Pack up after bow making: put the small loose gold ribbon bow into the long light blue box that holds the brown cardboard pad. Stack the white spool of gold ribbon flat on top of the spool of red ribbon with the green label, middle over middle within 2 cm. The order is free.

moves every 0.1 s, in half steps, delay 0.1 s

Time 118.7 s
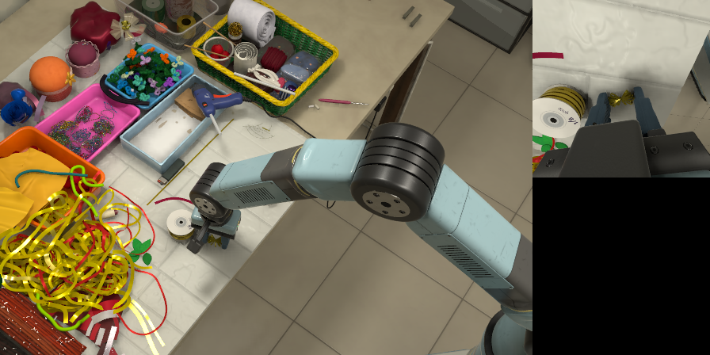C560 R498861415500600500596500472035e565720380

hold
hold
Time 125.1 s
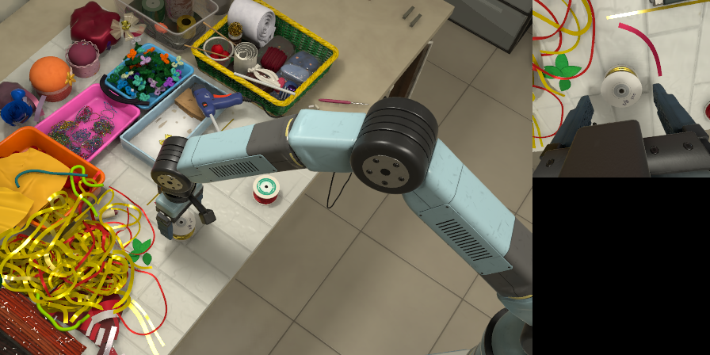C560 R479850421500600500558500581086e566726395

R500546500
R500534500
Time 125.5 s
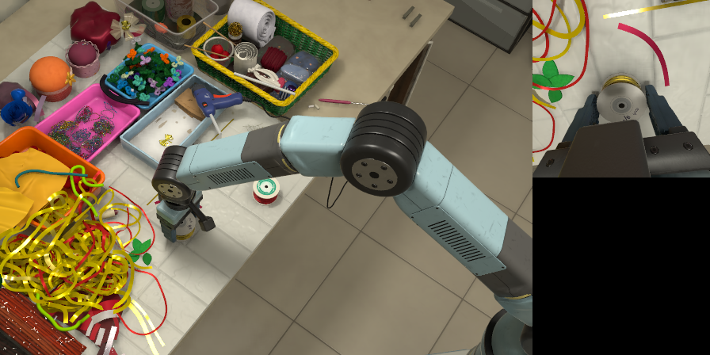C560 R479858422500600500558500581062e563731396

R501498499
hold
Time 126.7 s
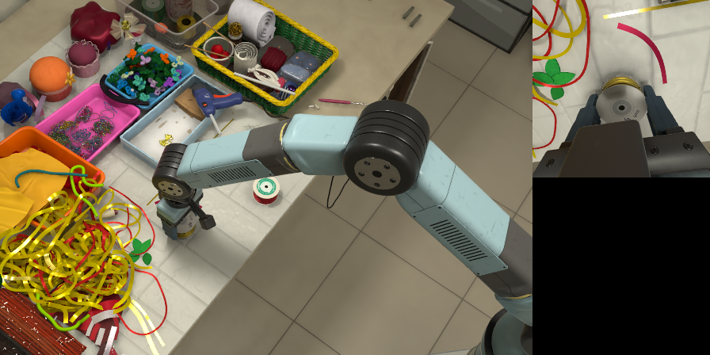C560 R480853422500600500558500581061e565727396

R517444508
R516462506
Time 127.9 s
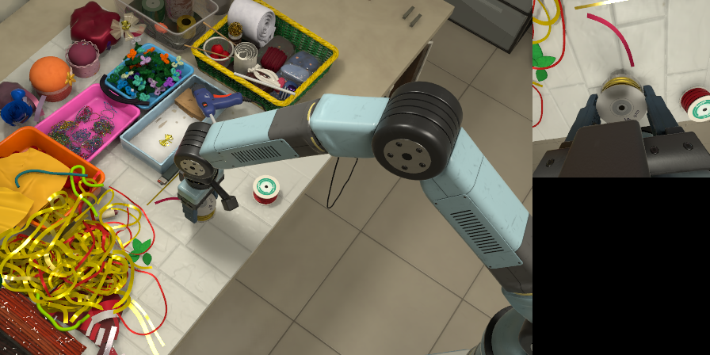C560 R495845429500600500559500581061e576716399

R597498545
R599496546
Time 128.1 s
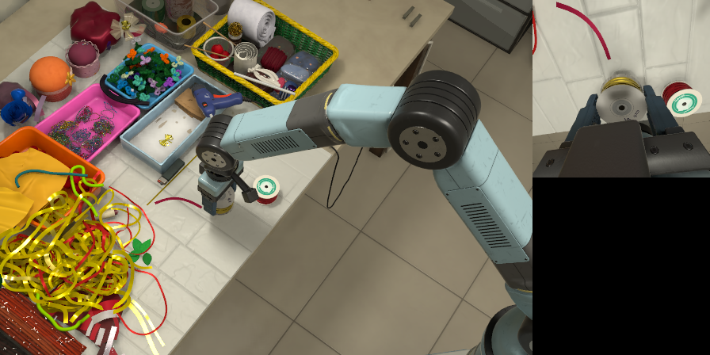C560 R505845434499600500558500581061e582713401

R597498547
R592504545
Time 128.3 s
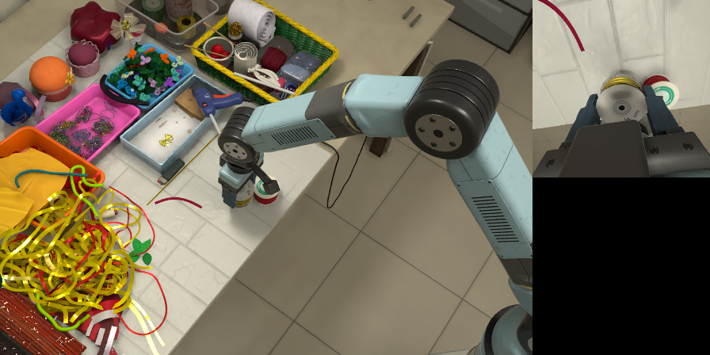C560 R516845439499600500558500581061e588709404

R578512538
R549518523
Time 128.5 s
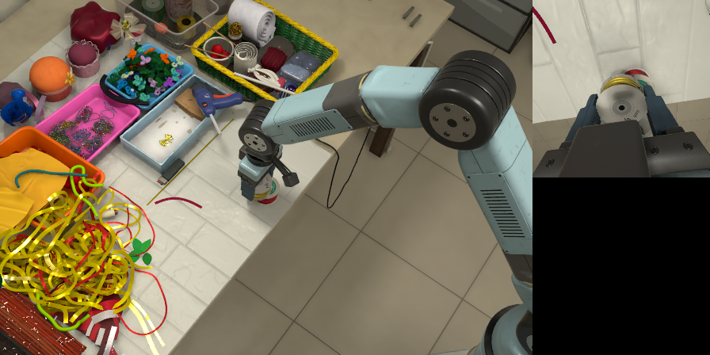C560 R524847444500600500558500581061e592708406

R522522509
R506514500
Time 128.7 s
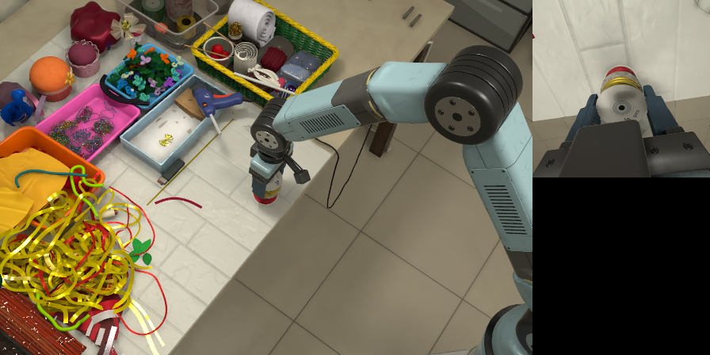C560 R527849445500600500558500581061e592709408

hold
hold
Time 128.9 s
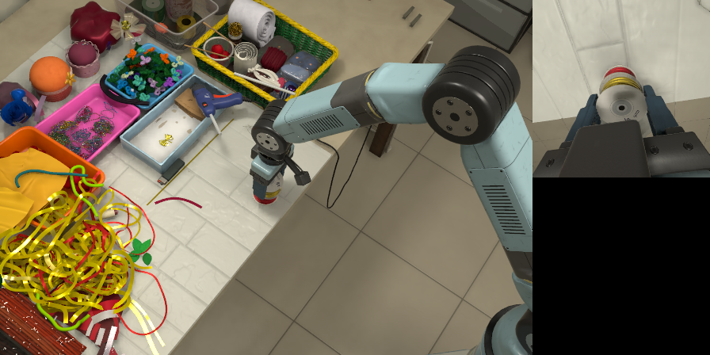C560 R527849445500600500558500581061e592709408

R500502500500500500521
hold
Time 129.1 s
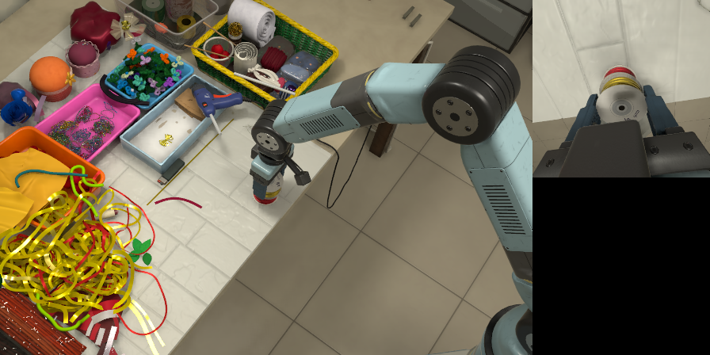C560 R527849445500600500558500581061e592709408

hold
R501498499
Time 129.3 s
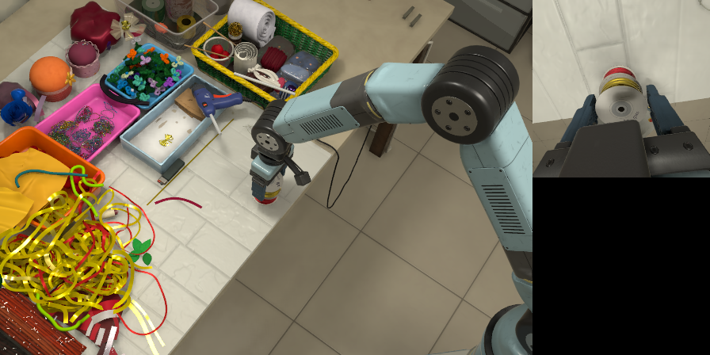C560 R527850445500600500558500581078e592709408

hold
hold
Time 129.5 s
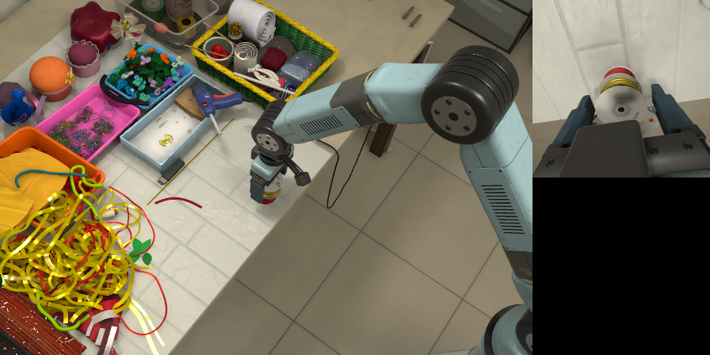C560 R527850445500600500558500581082e592709408

R500484500
R500466500
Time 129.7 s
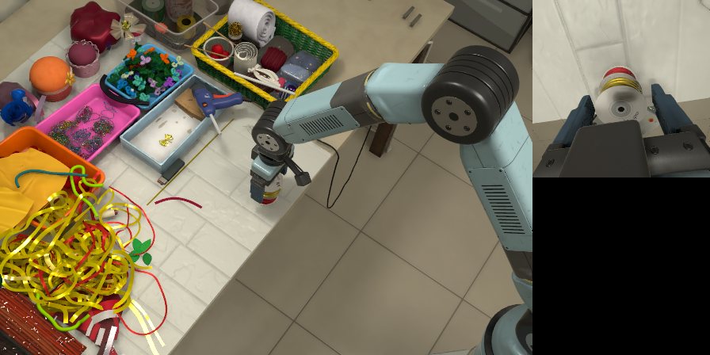C560 R527849445500600500558500581082e593708408

R500442500
R500420497
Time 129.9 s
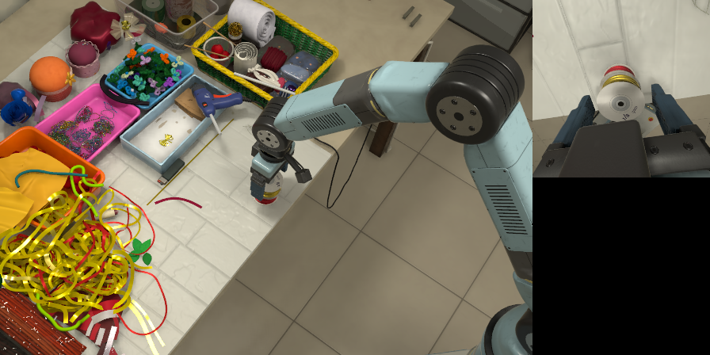C560 R527844445500600500558500581082e595706406

R500416497
R499432499
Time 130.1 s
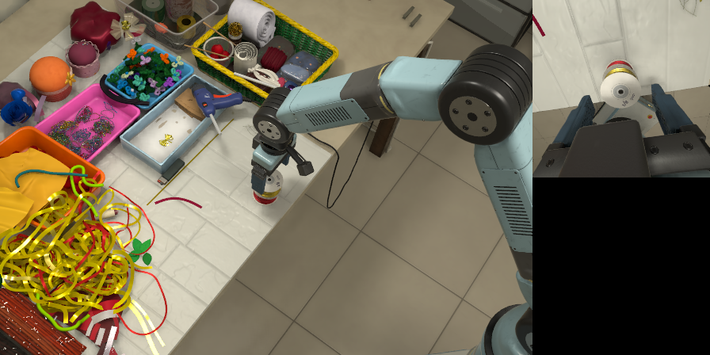C560 R527835445500600500558500581082e599702403

R497458500
R499480499
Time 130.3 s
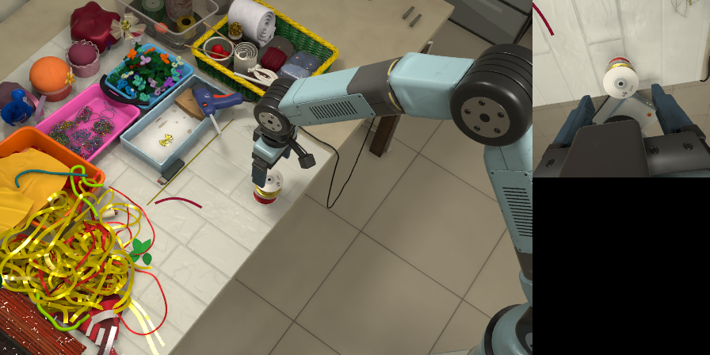C560 R527831445500600500558500581082e600700402

hold
hold
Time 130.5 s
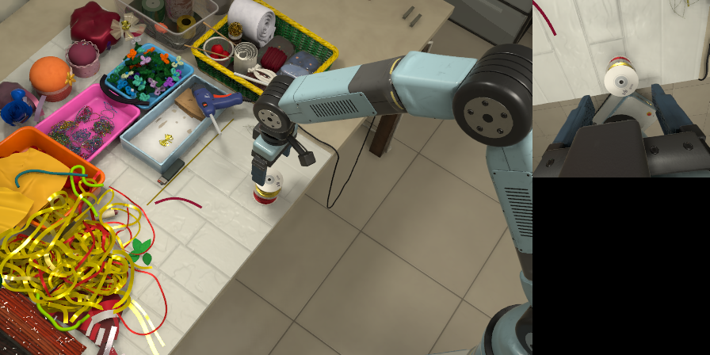C560 R527830445500600500558500581082e601700402

hold
hold
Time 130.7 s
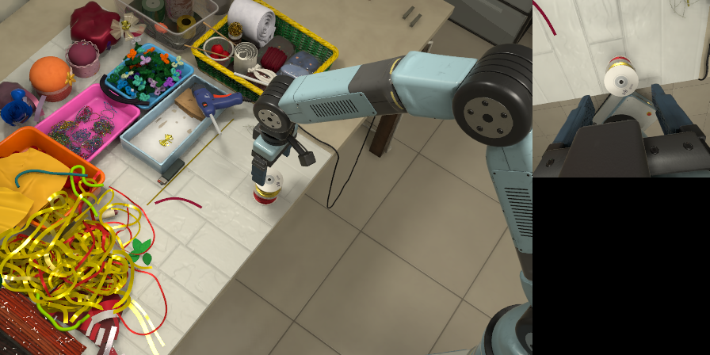C560 R527830445500600500558500581082e601700402

hold
hold
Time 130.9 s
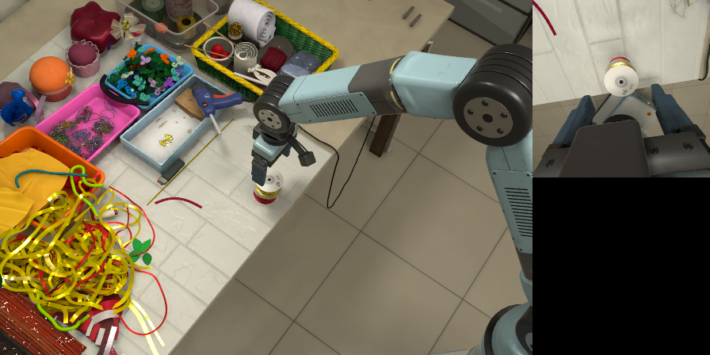C560 R527830445500600500558500581082e601700402

hold
hold
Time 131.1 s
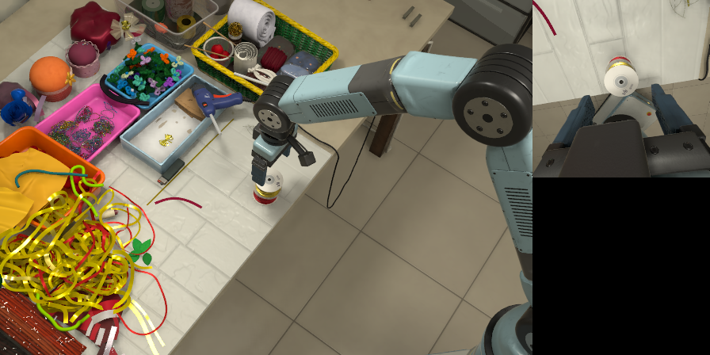C560 R527830445500600500558500581082e601700402

hold
hold
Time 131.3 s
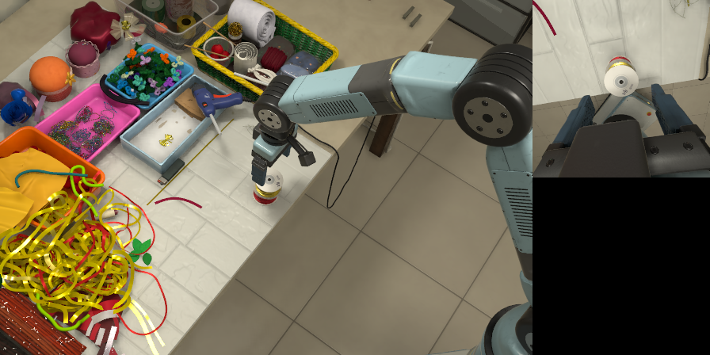C560 R527830445500600500558500581082e600700402

hold
hold
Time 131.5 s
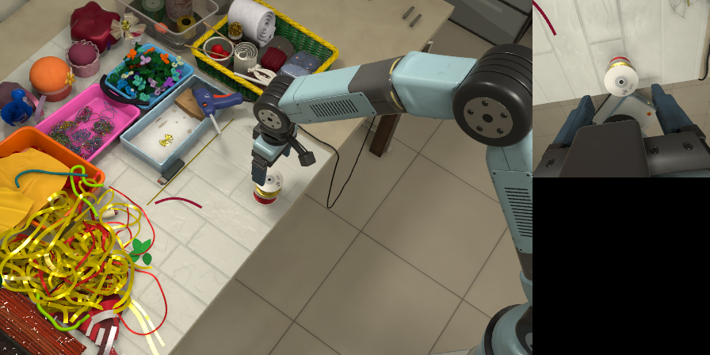C560 R527830445500600500558500581082e600700402

hold
hold
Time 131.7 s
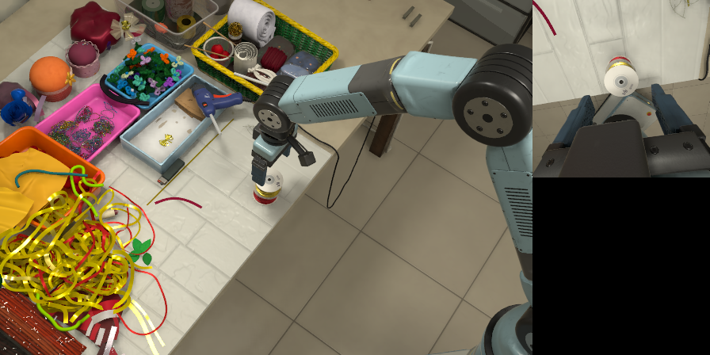C560 R527830445500600500558500581082e600700402

done
